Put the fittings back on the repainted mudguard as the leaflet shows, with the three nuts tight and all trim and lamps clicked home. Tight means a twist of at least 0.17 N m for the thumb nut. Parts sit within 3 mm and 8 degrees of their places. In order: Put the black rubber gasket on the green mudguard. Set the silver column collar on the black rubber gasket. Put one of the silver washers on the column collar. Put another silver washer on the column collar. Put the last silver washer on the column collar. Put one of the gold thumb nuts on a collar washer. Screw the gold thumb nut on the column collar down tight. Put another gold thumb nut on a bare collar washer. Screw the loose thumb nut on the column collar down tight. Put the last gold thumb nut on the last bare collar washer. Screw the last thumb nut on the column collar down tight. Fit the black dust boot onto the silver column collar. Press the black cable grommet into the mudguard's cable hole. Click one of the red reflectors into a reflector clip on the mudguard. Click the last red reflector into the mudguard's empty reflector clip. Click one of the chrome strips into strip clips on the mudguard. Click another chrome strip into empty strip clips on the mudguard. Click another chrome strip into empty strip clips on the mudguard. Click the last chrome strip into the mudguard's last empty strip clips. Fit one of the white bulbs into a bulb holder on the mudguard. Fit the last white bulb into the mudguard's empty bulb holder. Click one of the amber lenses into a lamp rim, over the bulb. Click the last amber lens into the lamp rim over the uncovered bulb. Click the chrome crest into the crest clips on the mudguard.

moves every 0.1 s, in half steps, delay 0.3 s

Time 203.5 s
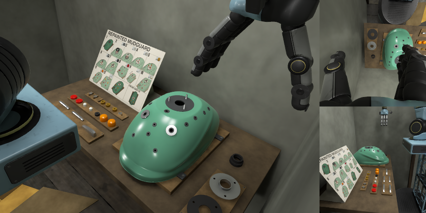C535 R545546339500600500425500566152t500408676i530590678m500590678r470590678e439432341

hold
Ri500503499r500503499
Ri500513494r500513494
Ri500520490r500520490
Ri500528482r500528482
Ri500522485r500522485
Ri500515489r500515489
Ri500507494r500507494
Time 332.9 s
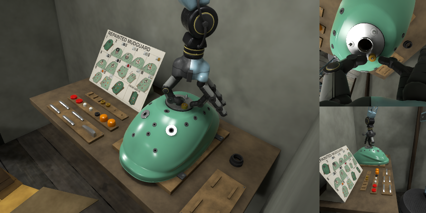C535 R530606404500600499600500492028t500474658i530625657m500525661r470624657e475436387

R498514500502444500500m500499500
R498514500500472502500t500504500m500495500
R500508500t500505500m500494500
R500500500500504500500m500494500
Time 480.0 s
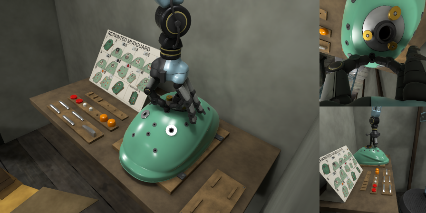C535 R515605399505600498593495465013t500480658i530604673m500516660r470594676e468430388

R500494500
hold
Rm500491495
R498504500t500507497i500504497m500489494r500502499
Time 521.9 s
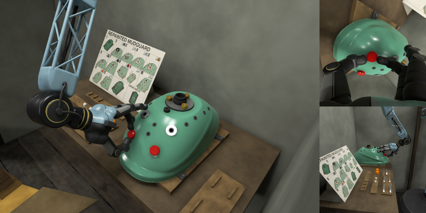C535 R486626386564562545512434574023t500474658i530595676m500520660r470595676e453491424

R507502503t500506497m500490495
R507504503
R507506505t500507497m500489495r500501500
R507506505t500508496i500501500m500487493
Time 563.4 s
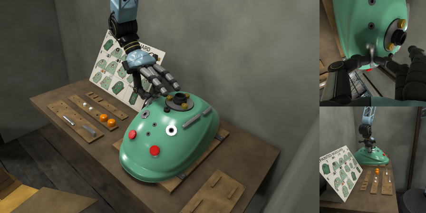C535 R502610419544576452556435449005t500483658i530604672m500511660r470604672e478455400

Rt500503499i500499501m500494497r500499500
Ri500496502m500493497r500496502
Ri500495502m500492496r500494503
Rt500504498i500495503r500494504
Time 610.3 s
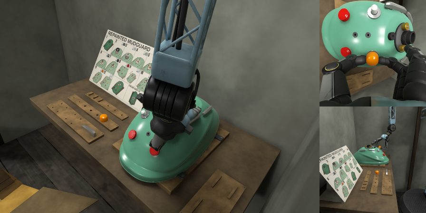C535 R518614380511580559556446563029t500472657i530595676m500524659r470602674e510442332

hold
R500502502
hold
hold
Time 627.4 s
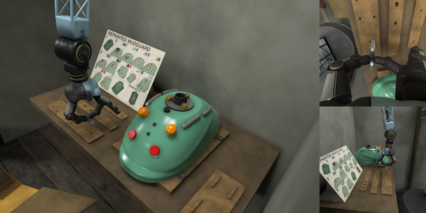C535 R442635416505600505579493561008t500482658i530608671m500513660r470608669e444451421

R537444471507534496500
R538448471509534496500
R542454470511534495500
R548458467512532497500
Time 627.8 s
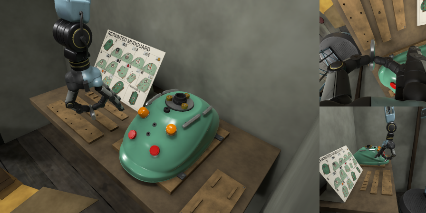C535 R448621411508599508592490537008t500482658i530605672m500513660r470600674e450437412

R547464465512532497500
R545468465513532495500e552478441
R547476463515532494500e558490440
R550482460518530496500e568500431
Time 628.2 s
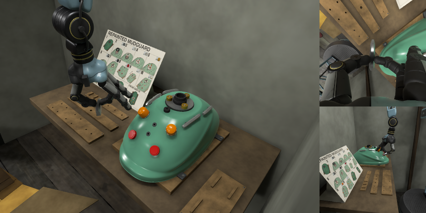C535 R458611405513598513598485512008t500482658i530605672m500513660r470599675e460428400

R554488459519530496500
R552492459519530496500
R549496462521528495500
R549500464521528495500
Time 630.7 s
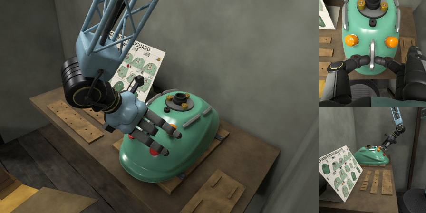C535 R498612380546577545573496432008t500482658i530605672m500513660r470599675e513454339

R506512509503500497500
R501504506e499506513
R503502505e497500513
R504502501e500500500
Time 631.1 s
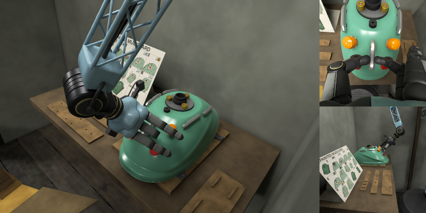C535 R500616382549573548573496432008t500482658i530605672m500513660r470599675e515461338

R503504495
R499502496
R498502500
R498500502
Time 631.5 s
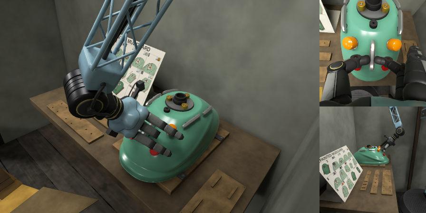C535 R500616383549573548573496432008t500482658i530605672m500513660r470599675e515461340

R501496504
R503500503
R505506503
R505508503
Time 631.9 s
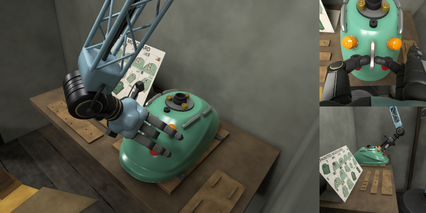C535 R500617383549572548573496432008t500482658i530605672m500513660r470599675e515462339

R503506503
R503506503
hold
hold
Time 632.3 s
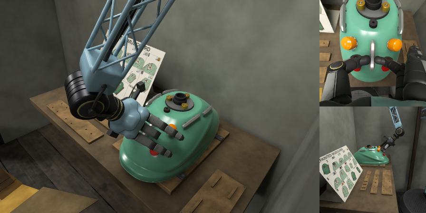C535 R501617383549572549573496432008t500482658i530605672m500514660r470599675e515462340

R500502500t500504498m500493497
R500498498t500503498
R497492495t500503499i500504498m500494498r500501499
R494488493i500505497m500495498r500502498
R492486492i500505496r500503498
R492488492i500504497r500504497
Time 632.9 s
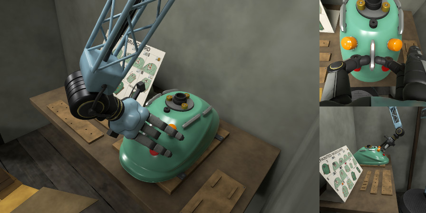C535 R501617383549572548573496432008t500482658i530605672m500514660r470599675e515462340

R495494495m500498499r500505497
Rt500501500i500499500r500505497
R500500500t500502501i500514489m500499502r500522485
Rt500504501m500498502
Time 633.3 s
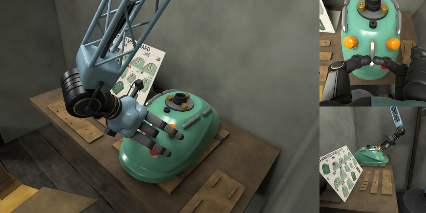C535 R499615382549572548573496432001t500485657i530610669m500509659r470601673e515460339

R500498498t500499501m500505502r500514489
R494488493498500500500t500494500m500509500r500506495
R490478490495500503500t500490500m500512500
R492464494488500511500t500488501m500512500e481426488
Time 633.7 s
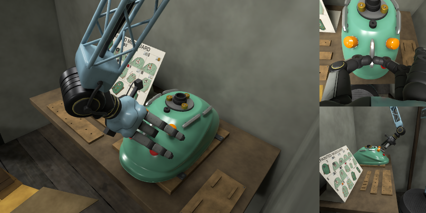C535 R499615381549572548573496432000t500486658i530621661m500508660r470619662e515460338

R499454504480500521500t500500499m500499500e466392479
R507454515477500526500t500500499m500500499e453376492
R514456527475498526500t500498500m500502500e436378527
R521458536473498527500t500493500m500508500
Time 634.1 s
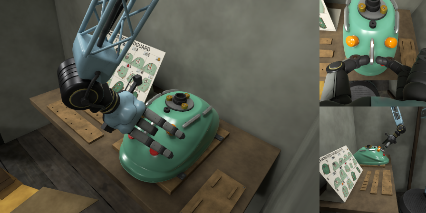C535 R498610380546576545573496432017t500479658i530625657m500519660r470625656e512452337

R523460538473500527500t500489501m500511500
R522466534477500524500t500488501m500511500
R519472530480500521500t500488503m500512503
R518476527482500519500t500488508m500512508
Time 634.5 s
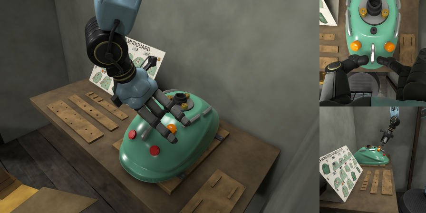C535 R500601384531590530574497433022t500477658i530625657m500522660r470625657e500427342

R516476527481500517500t500488513m500512513
R516476527483498516500t500489515m500507513
R514474526483498516500t500489511m500510510
R515472521483500516500t500490506m500511506
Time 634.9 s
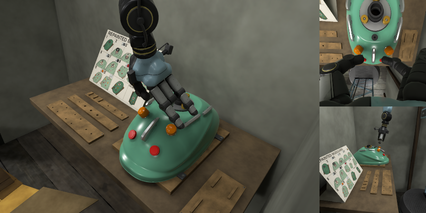C535 R504595390516597517574499433049t500464661i530625657m500536663r470625657e485414357

R515470519483500514500t500489502m500512503
R509480512488500509500t500489500m500512501
Rt500488499m500512500
R502500498t500488499m500512499
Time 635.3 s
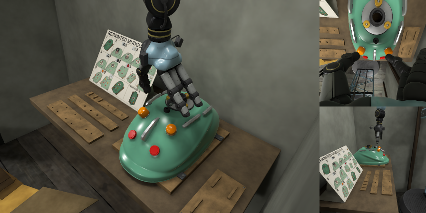C535 R507590395504600505574501433077t500449676i530625657m500549678r470625657e471411374

Rt500488499m500512499
Rt500487500m500511500
Rt500487500m500512500
Rm500511500
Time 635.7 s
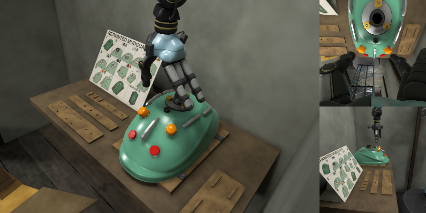C535 R508587396500600500574500433104t500436676i530625657m500563679r470625657e466411380

Rt500487500m500511500
Rt500487500m500511500
Rt500488500m500509500
hold
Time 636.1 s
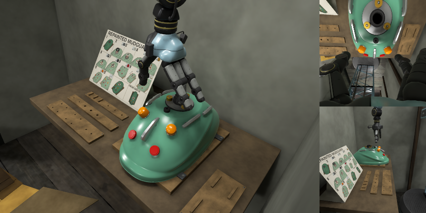C535 R508587396500600500574500433133t500422676i530625657m500578678r470625657e466411380

hold
hold
hold
hold
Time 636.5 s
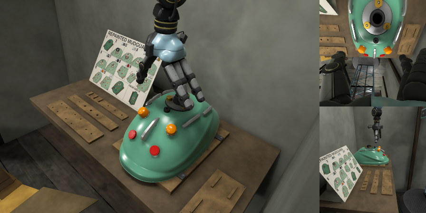C535 R508587396500600500574500433152t500408676i530625657m500590678r470625657e466411380

hold
hold
hold
hold
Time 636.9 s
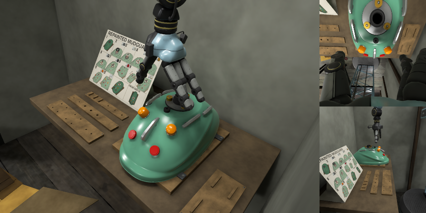C535 R508587396500600500574500433152t500407676i530625657m500590678r470625657e466411380

hold
hold
hold
hold
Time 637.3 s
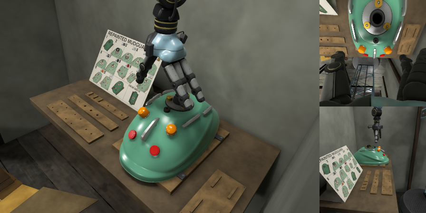C535 R508587396500600500574500433152t500407676i530625657m500590678r470625657e466411380

done
